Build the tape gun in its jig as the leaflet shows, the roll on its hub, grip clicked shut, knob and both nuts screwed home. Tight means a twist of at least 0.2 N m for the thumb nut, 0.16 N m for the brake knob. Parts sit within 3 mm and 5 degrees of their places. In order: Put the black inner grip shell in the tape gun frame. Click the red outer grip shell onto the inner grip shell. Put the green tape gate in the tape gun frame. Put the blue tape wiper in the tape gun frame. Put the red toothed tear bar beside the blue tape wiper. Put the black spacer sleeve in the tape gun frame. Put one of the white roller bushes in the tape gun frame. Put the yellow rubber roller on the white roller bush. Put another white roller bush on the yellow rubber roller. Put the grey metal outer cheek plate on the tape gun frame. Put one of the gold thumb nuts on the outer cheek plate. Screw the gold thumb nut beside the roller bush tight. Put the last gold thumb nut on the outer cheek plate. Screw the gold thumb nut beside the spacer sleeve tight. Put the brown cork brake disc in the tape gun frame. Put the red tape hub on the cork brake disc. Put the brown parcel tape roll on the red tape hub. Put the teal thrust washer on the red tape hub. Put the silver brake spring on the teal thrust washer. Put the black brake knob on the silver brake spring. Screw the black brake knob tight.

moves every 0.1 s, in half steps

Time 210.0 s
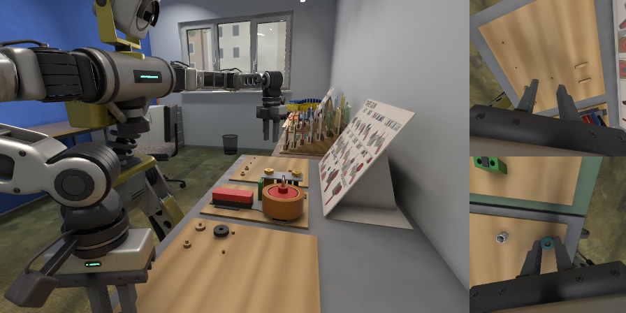C517 R459578311500600500400500493022e393498299 L532554469500600501565500424033e495499530

R528448532500494500500
R547454551500490500500
R563464567500490500500e584480490 Le501500502
R571472576500488500500
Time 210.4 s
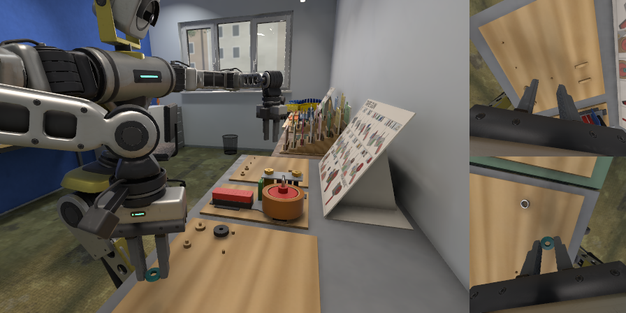C517 R469569321500600500401500487022e403495297 L532554469500600501565500424033e495499530

R574474579500486500500
R572478583501486502500
R572478583502486499500
R574476584502486499500e607478531
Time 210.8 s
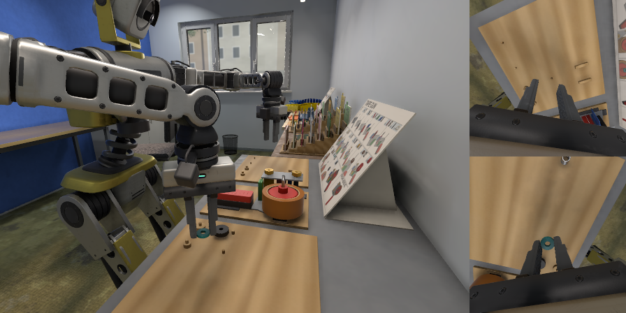C517 R487563341500600500403500476022e428491299 L532554469500600501565500424033e495499530

R575474586502486499500
R576476585500488500500
R577478582500488500500
R575476580502486499500
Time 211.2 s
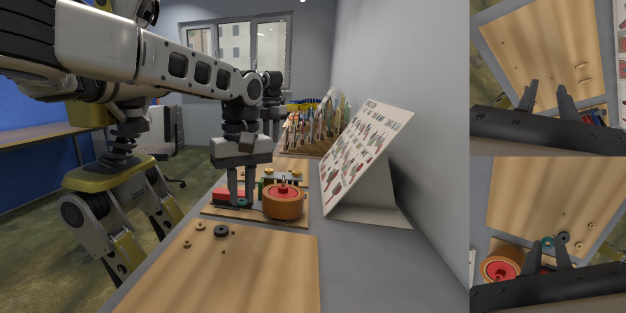C517 R505558359499600500406499466022e451487310 L532554469500600501565501424033e495499530

R574476579502486499500
R572476580502486499500e574490573
R571478581499486498500e568490578
R563482572499488498500e557496575
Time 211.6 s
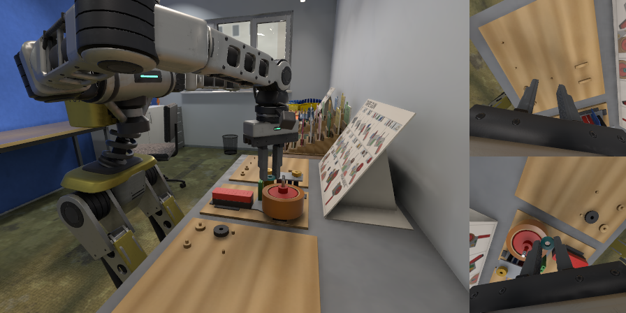C517 R521553377499600499410499456022e468486325 L532554469500600501565500424033e495499530

R553490560502490499500e544500565
R539500545502492499500e529506549 Le498494501
R526510530
R513516512
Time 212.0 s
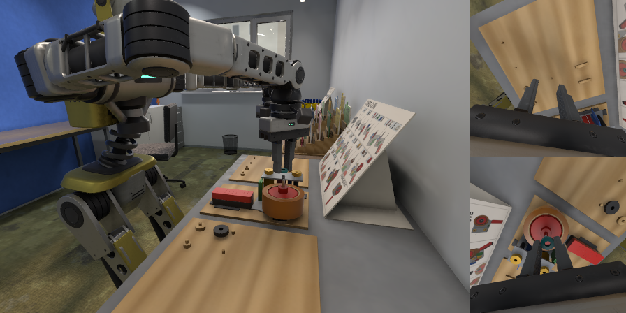C517 R528553385500600500412500452022e476487337 L532554469500600501565500424033e495498530

R504514502
R500508500
R500502500500498500500
hold
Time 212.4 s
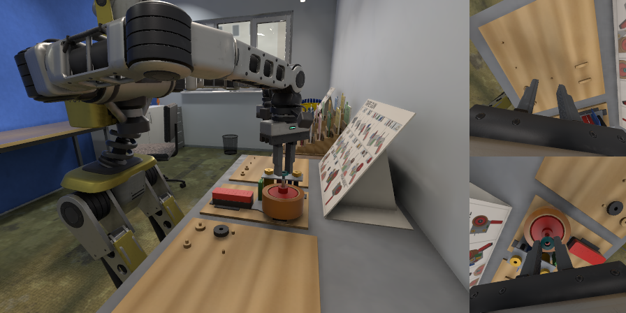C517 R529555385500600500412500452022e476488337 L532554469500600501565500424033e495498530

R500500500
hold
R500502503
R500506503
R501508502
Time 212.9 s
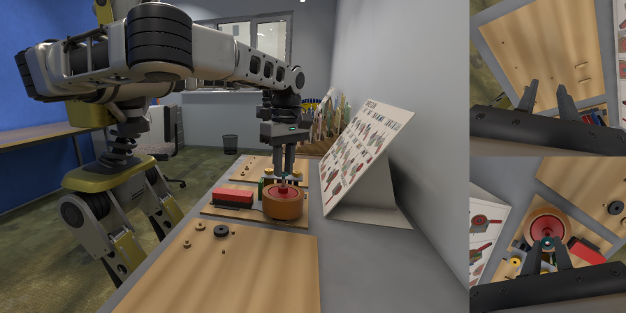C517 R529556386500600500412500452022e476488338 L532554469500600501565500424033e495498530

R500510500
R500512500
R500512500
hold
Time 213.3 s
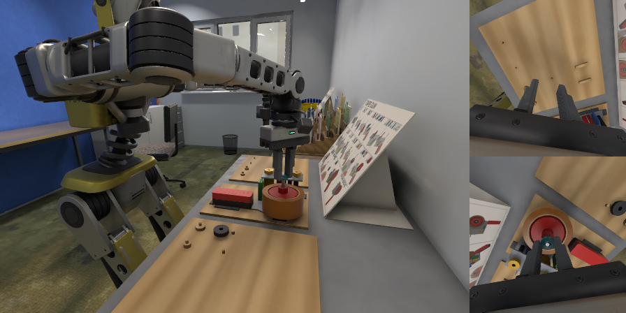C517 R529558386500600500412500452022e476489338 L532554469500600501565500424033e495498530

hold
hold
R500508500
R500516500
R500520500
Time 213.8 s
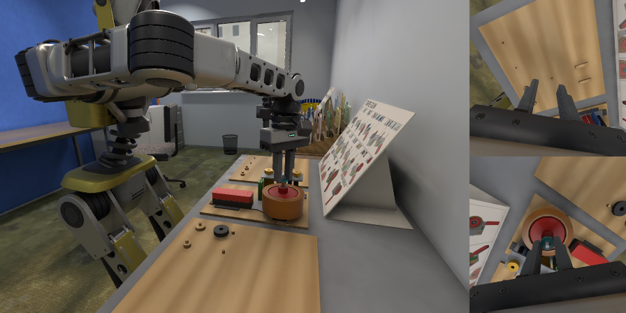C517 R529560386500600500412500452022e477490338 L532554469500600501565500424033e495498530

R500520500
R500518500
R500514500
hold
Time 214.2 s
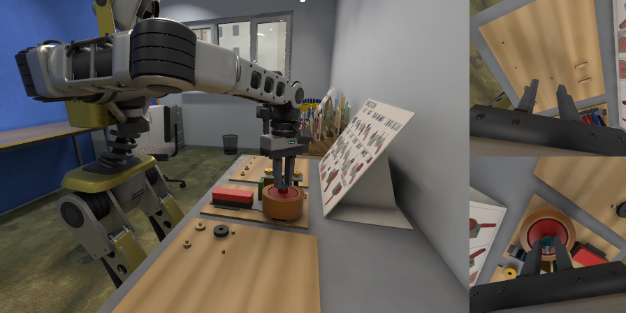C517 R529563386500600500412500452022e477492338 L532554469500600501565500424033e495498530

hold
R500504500500500500515
R500504500500500500510
hold
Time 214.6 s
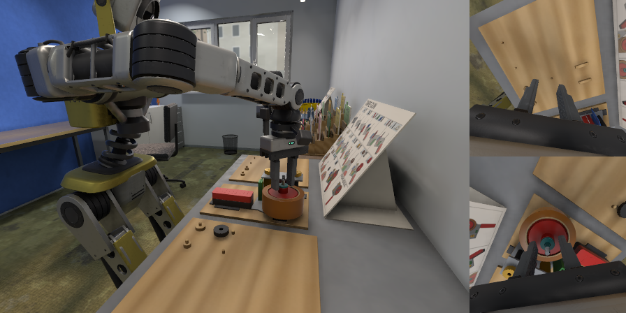C517 R529564386500600500412500452032e477493338 L532554469500600501565500424033e495498530

hold
hold
hold
R500486500
R498470501
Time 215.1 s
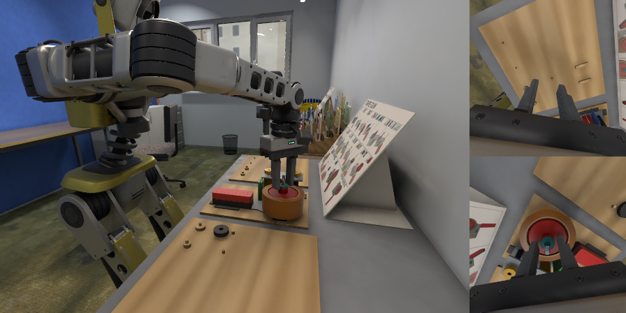C517 R529563386500600500412500452032e477492338 L532554469500600501565500424033e495498530

R496454498
R494446490500500500503
R481458469
R464482444500500500495
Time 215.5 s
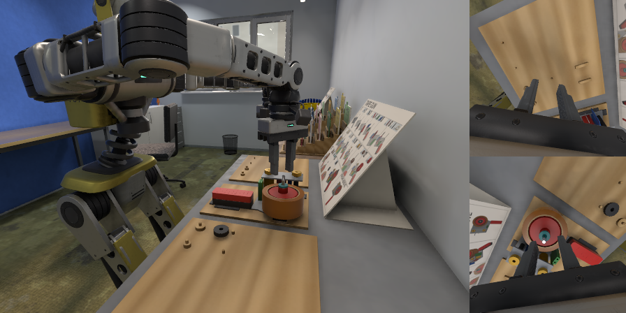C517 R527553384500600500413500452035e474487334 L532554469500600501565500424033e495498530

R453502422
R448514410
R447522406e436504426
R444524405e430502431
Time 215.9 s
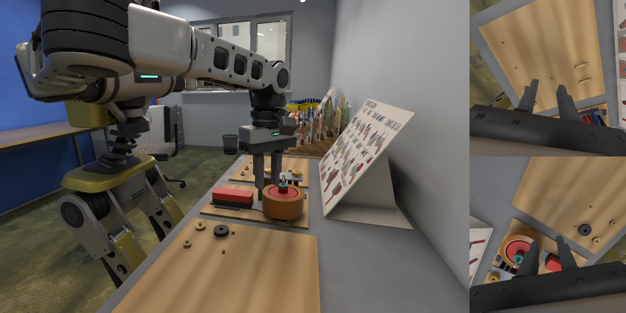C517 R515555364501600500412500452030e461487318 L532554469500600500565500424033e495498530

R441522405
R438522408
R440520407
R443518407
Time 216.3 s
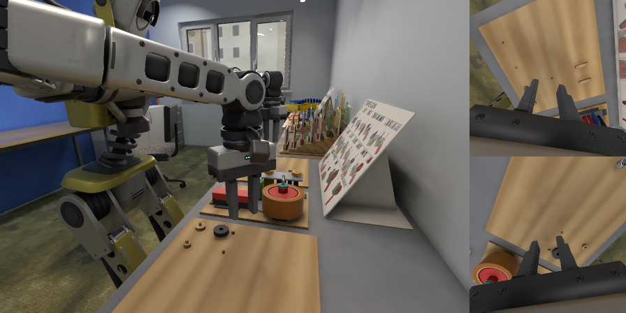C517 R502560344501600500412501452030e443489305 L532554469500600501565500424033e495498530

R444520405
R444522405
R443522407
R444520408
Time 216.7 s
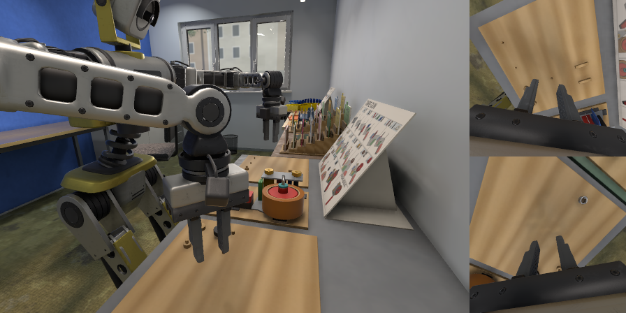C517 R489564323500600500412500452030e423493298 L532554469500600501565500424033e495498530

R448518416
R454516426
R468512445
R481506466
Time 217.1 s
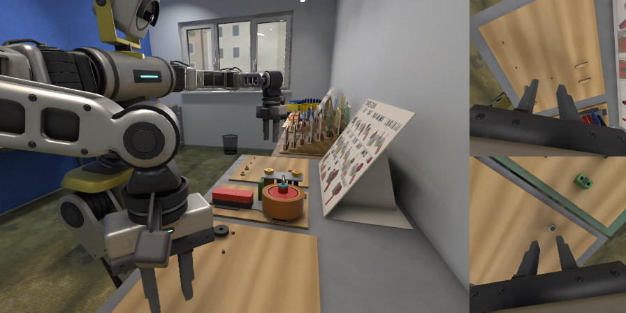C517 R479568307500600500412500452030e409495297 L532554469500600501565500424033e495498530

R491502484
hold
hold
hold
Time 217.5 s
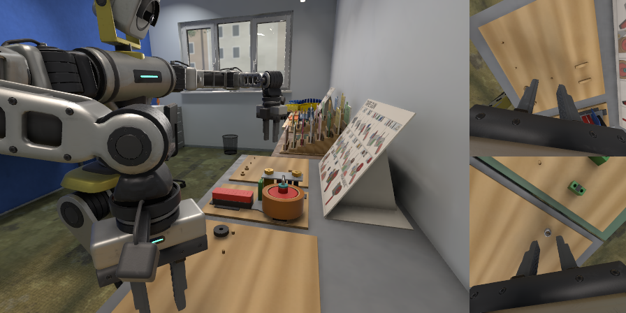C517 R477568305500600500412500452030e408495297 L532554469500600501565500424033e495498530

R500510500
R500522500
R497538500e510498499 Le501500502
R498546501
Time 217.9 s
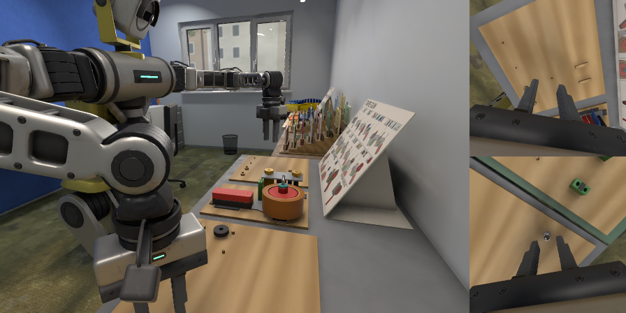C517 R477573305500600500412500452030e409495297 L532554469500600501565500424033e495498530

R498540501
R498530501
R502520499
R502514499
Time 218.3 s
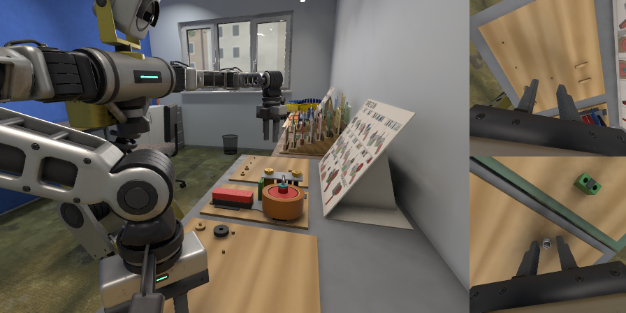C517 R477580305500600500412500452030e411496297 L532554469500600501565500424033e495498530

R500508500
hold
hold
R500500500500500500470
hold
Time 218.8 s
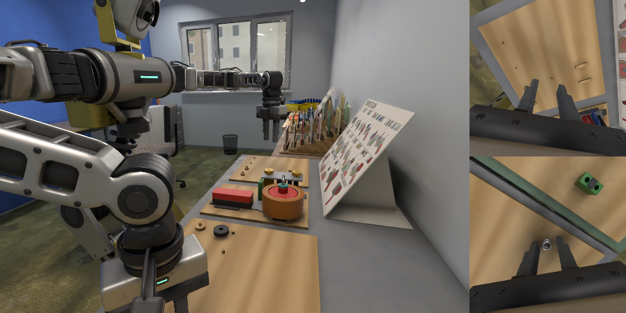C517 R477581305500600500412500452030e412496297 L532554469500600501565500424033e495498530

hold
hold
hold
hold
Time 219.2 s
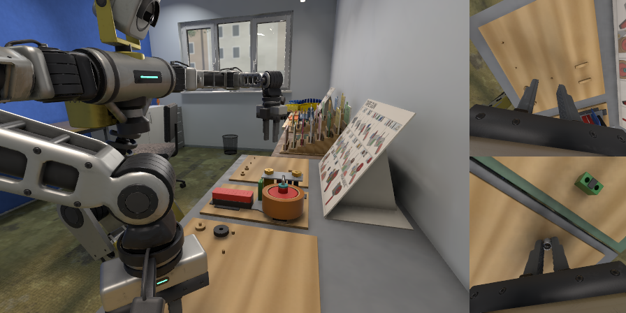C517 R477581305500600500412500452015e412496297 L532554469500600501565500424033e495498530

R501486502
R504470505
R514458519
R525452541
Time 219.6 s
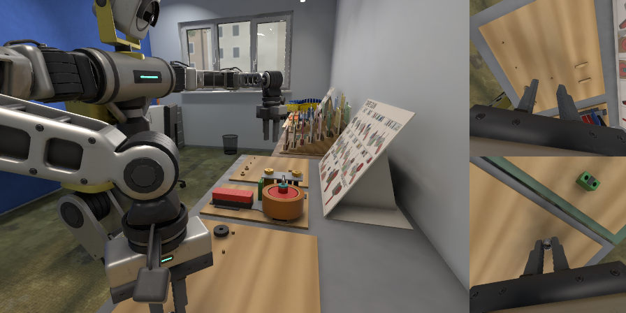C517 R479574308500600500412500452015e411495297 L532554469500600501565500424033e495498530

R542458567
R554466583
R560468593
R563468596e588478522
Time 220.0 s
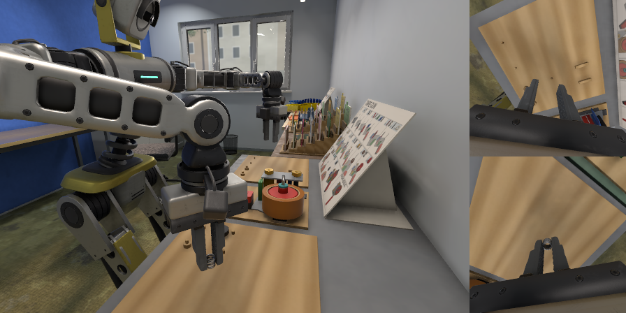C517 R492566327500600500412500452015e425493298 L532554469500600501565501424033e495498530

R561470598
R560470596
R559472595
R560474593
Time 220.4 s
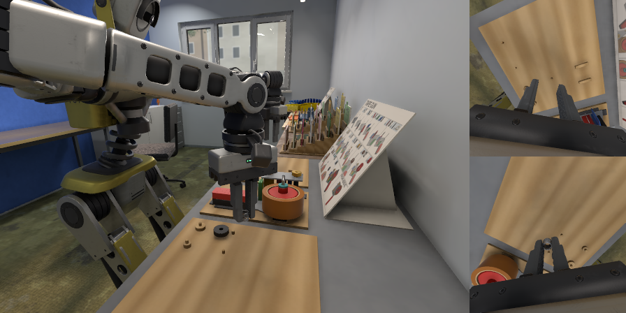C517 R505560348500600499412500452015e445489306 L532554469500600501565500424033e495498530

R562476595
R560476599e583486568
R560474599e578486575
R560476596e567488577
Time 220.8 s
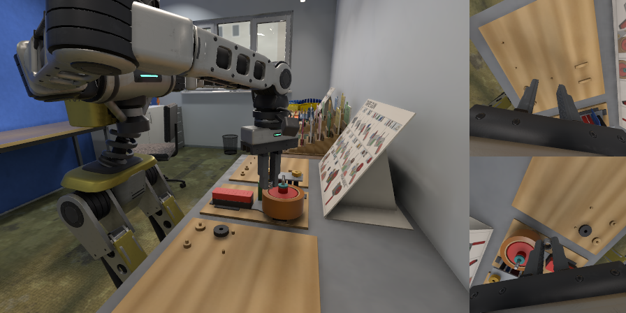C517 R519554369499600500412499452015e464486320 L532554469500600501565500424033e495497530

R555482590
R547484578
R533496559
R522508537
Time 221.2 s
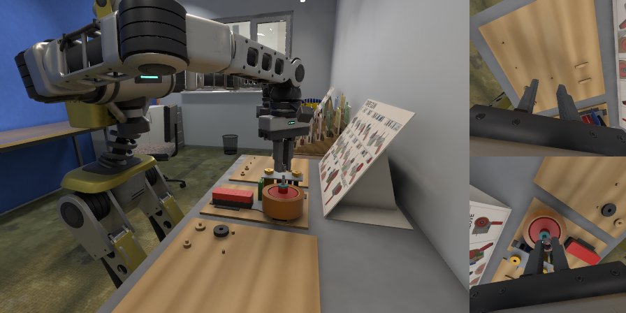C517 R528552384500600500412499452015e475486336 L532554469500600501565500424033e495498530

R512512516
R504512505
hold
hold
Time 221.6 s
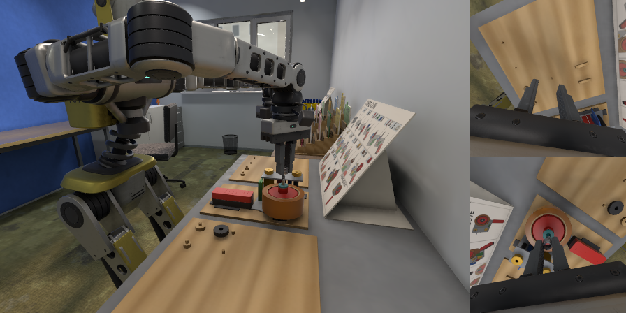C517 R529554386500600500412500452015e476487338 L532554469500600501565500424033e495498530

hold
R497504500
R497510500
R497512500
R499510498
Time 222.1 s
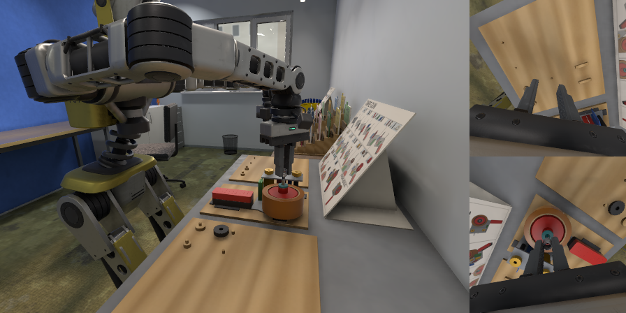C517 R529556386500600500412500452015e476488338 L532554469500600501565500424033e495498530

R499510498
R500510500
hold
hold
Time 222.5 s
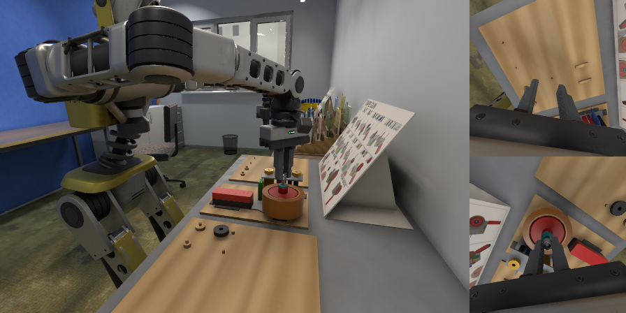C517 R529558386500600500412500452015e476489338 L532554469500600501565500424033e495498530

hold
R500510500
R501520502
R501522502
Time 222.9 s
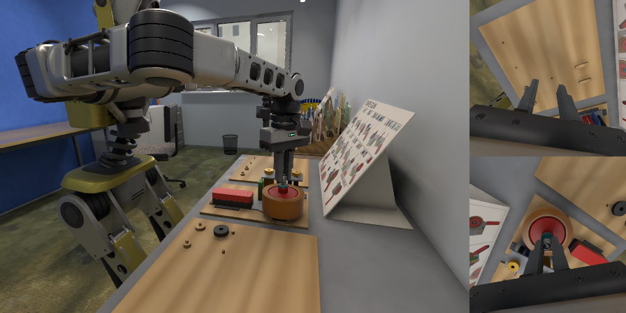C517 R529560386500600500412500452015e477490338 L532554469500600501565500424033e495498530

R501518502
hold
hold
hold
R500504500500500500514
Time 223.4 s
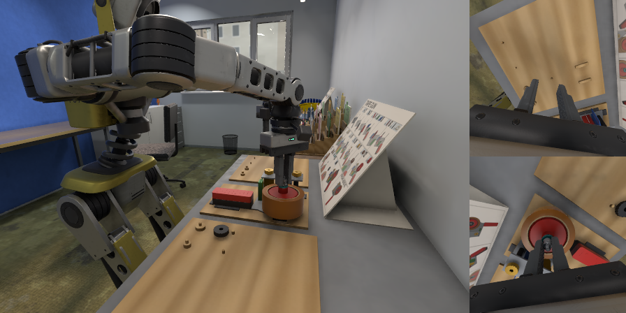C517 R529562386500600500412500452015e477491338 L532554469500600501565500424033e495498530

R500504500500500500509
hold
hold
hold
hold
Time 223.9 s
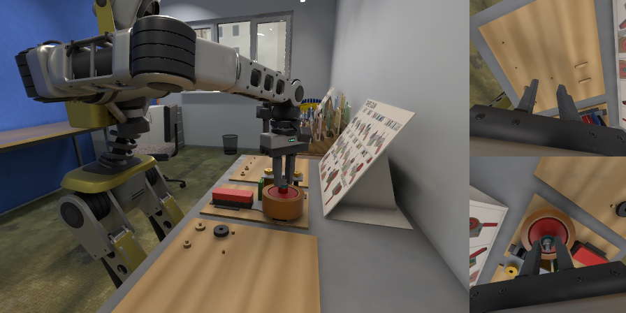C517 R529562386500600500412500452024e477492339 L532554469500600501565500424033e495498530

R500486500
R497470500
R493452498
R489444494500498500523
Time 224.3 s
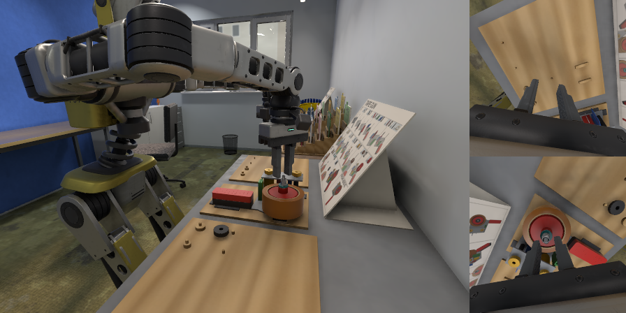C517 R528555386500600500412500452025e476488337 L532554469500600501565500424033e495498530

R467462481500490500500
R443494465500484500500
R425524451500480500500
R419542446500478500500
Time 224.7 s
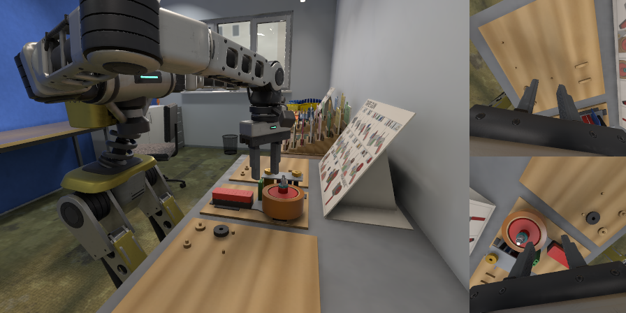C517 R514555377501600500419501441047e469486326 L532554469500600501565500424033e495498530

R417548448500478503500e448508437
R418546449500478503500e444508442
R423542451501478502500
R431540457501482502500
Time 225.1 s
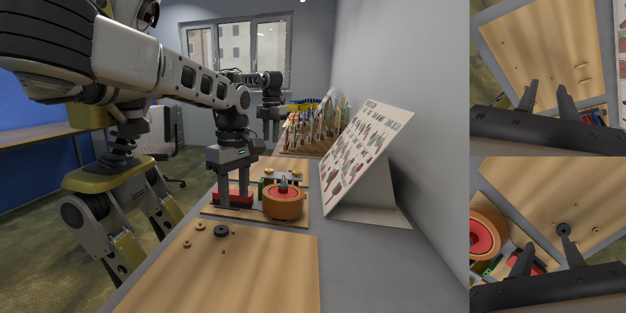C517 R497565367500600500430501428047e456489313 L532554469500600501565500424033e495498530

R450528470500488500500
R470516481498492501500
R486506491
R496502498
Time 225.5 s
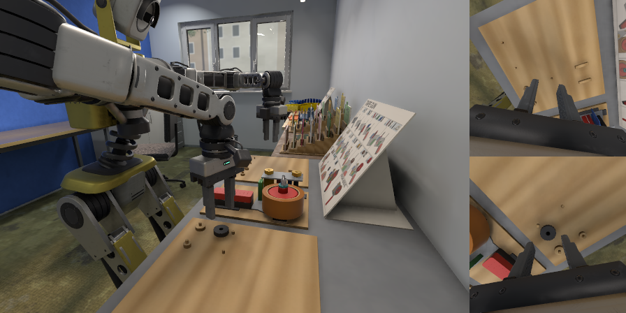C517 R491568363500600500434500425047e450491308 L532554469500600501565500424033e495498530

R500500500500500500500
hold
R500502500
R500510500
R500520500
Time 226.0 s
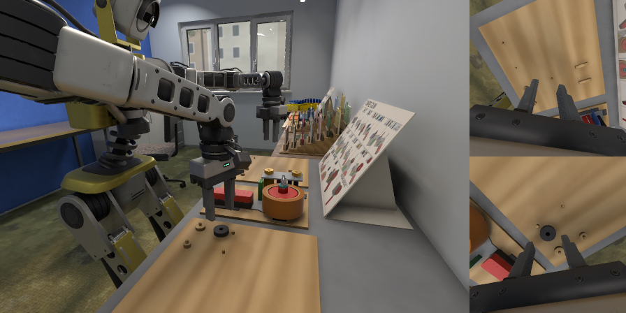C517 R491569363500600500434500425047e450491308 L532554469500600501565500424033e495498530

R500534500
R502546499
R500542500
R498528501
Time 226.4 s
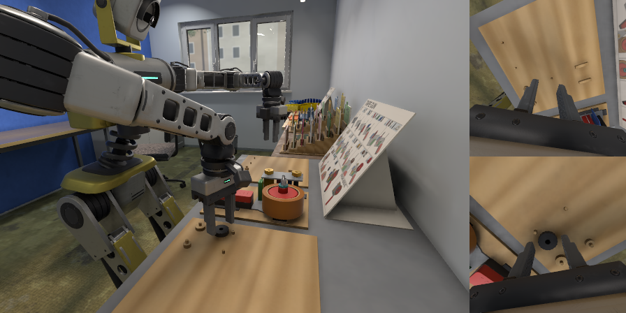C517 R491578363500600500434500425047e451496309 L532554469500600501565500424033e495498530

R500518500
R500514500
R500508500
hold
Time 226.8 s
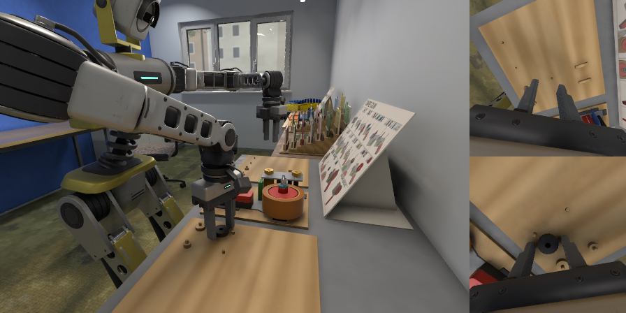C517 R491580363500600500434500425047e452497310 L532554469500600501565500424033e495498530

hold
R500500500500500500460
R500500500500500500460
R500500500500500500460
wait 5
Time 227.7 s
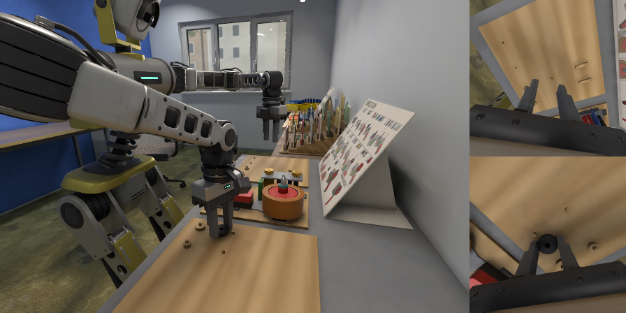C517 R491580363500600500434500425033e452497310 L532554469500600501565500424033e495498530

R499488498
R502472499500498500500
R515456505500490500500
R530446516500478500500
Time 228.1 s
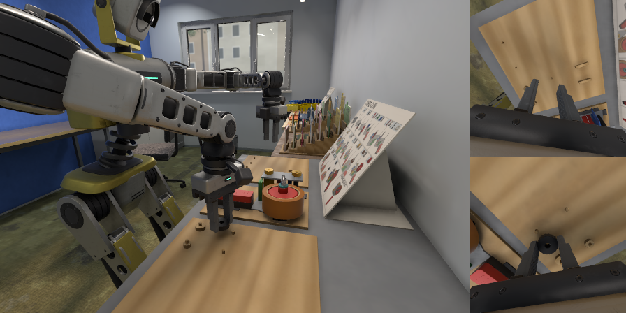C517 R492575363500600500437500423033e451495309 L532554469500600501565500424033e495498530

R552442532500460500500e538466531
R568440544500446500500
R576438548500438500500
R580438549500434500500
